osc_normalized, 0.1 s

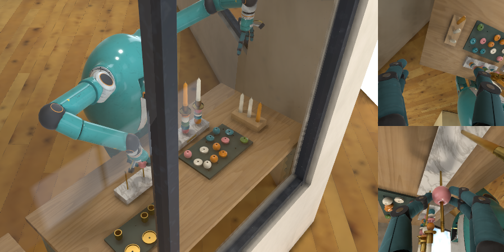R 259 -317 126, -9 42 -91, -98 -21 0, 29, tips 0 -24 146, 12 23 147, -12 22 146. L 445 367 394, 0 0 -100, 0 -100 0, 126, tips 0 75 145, 12 -74 147, -12 -74 147. Base. Camera 963 -1331 1432, -32 67 -67, 90 44 1

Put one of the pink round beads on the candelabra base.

[0.002, 0.002, -0.007, 0.000, 0.000, 0.000, 0.77, 0.000, 0.000, 0.000, 0.000, 0.000, 0.000, 0.000, 0.000, 0.000, 0.000, 0.000, 0.000, 0.000, 0.000, 0.000, -1.00, 0.000, 0.000, 0.000, 0.000, 0.000, 0.000, 0.000, 0.000, 0.000, 0.000, 0.000, 0.000]
